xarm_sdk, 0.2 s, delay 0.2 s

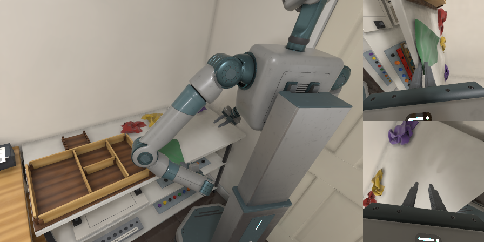R 494 -28 79, 47 33 -82, -43 -72 -54, 34. L 202 285 4, 90 17 -40, 39 8 92, 8. Base. Camera -566 563 855, 79 -24 -56, -21 -97 12
right.set_servo_cartesian([493.8, -28.4, 79.1, -146.6, -11.4, -38.4])
right.set_gripper_position(227)
left.set_servo_cartesian([201.5, 285.1, 4.4, 113.7, 0.1, 100.7])
left.set_gripper_position(50)
base.move(0.0, 0.0, 0.0)

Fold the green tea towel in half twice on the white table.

right.set_servo_cartesian([493.9, -28.3, 79.1, -146.6, -11.4, -38.4])
left.set_servo_cartesian([197.1, 285.7, -1.3, 113.9, -0.1, 100.4])
left.set_gripper_position(17)
base.move(-0.1, -0.2, 0.0)
